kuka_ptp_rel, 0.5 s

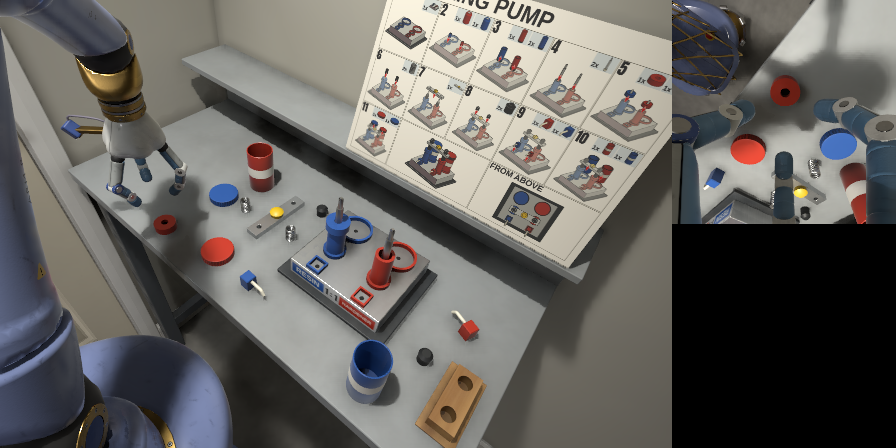R joints -36 22 8 106 -4 52 40, 385 292 106, 0 0 -100, 100 9 0, 57, tips 0 -36 146, 32 18 147, -31 18 147. Torso joints 530. Base. Camera 105 -231 589, 61 32 -73, 54 -84 8

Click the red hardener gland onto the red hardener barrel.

PTP_REL {A1 -0.52, A2 6.23, A3 -0.72, A4 3.11, A5 -1.17, A6 -9.30, A7 0.83}
GRIP(56.7)
